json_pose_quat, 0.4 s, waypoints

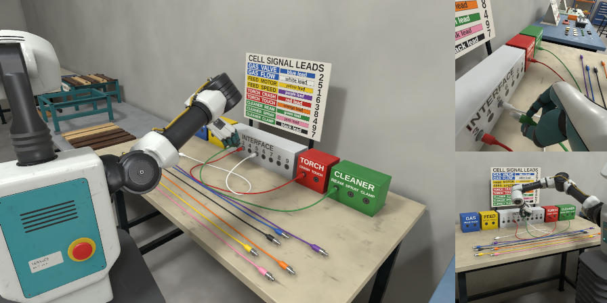R 345 -660 111, 9 -49 -86, -98 -18 0, 4, tips 16 34 124, 16 60 126, 7 45 65, -10 42 58, -21 41 53. Base. Camera -575 -31 587, 76 -49 -42, -54 -84 1
{"arm": {"position": [0.345, -0.660, 0.111], "rotation": [0.167, 0.741, -0.619, 0.200], "gripper": 0.004, "thumb": [0.016, 0.034, 0.124], "index": [0.016, 0.060, 0.126], "middle": [0.007, 0.045, 0.065], "ring": [-0.010, 0.042, 0.058], "little": [-0.021, 0.041, 0.053]}, "base": [0.000, 0.000, 0.000]}

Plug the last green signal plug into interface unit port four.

{"arm": {"position": [0.345, -0.663, 0.108], "rotation": [0.166, 0.741, -0.619, 0.199], "gripper": 0.000, "thumb": [0.016, 0.039, 0.123], "index": [0.017, 0.055, 0.124]}}
